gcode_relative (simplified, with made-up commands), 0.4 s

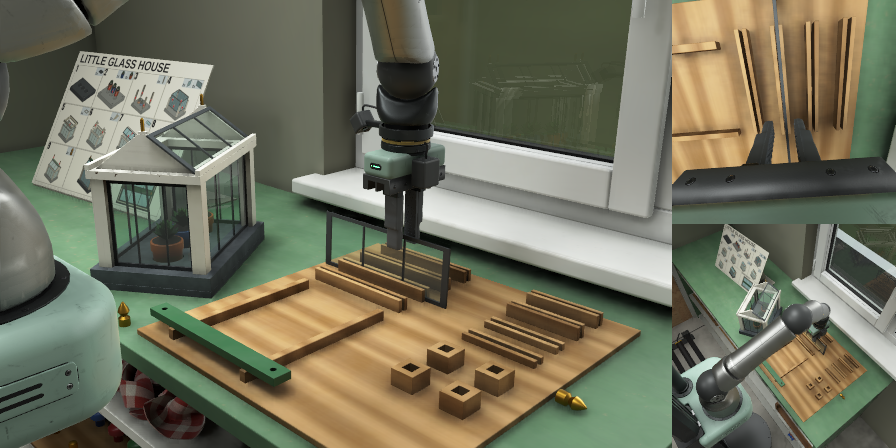R 608 42 869, 0 0 -100, 100 0 0, 24. Camera -117 -582 1209, 66 68 -32, 72 -69 0

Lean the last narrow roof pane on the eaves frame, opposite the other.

G91 G1 X0.1 Y0.1 Z6.3 A0.0 B0.0 C0.0 S0.0
